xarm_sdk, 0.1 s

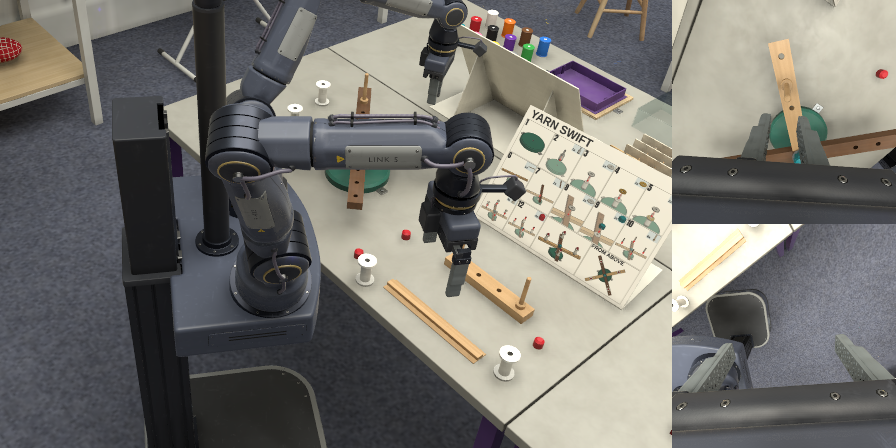R 289 -398 414, 0 0 -100, 0 -100 0, 110. L 524 317 251, 0 0 -100, -54 -84 0, 28. Base. Camera -110 -1221 1260, 20 73 -66, 98 -20 7
right.set_servo_cartesian([289.5, -397.5, 413.8, -180.0, 0.1, 0.0])
right.set_gripper_position(850)
left.set_servo_cartesian([524.1, 317.0, 250.6, -179.8, -0.1, -32.7])
left.set_gripper_position(216)
base.move(0.0, 0.0, 0.0)

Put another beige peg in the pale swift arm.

right.set_servo_cartesian([288.6, -397.8, 413.8, -180.0, 0.1, 0.0])
left.set_servo_cartesian([523.4, 316.8, 250.9, -179.7, -0.2, -32.7])
base.move(-10.1, -3.4, 4.0)
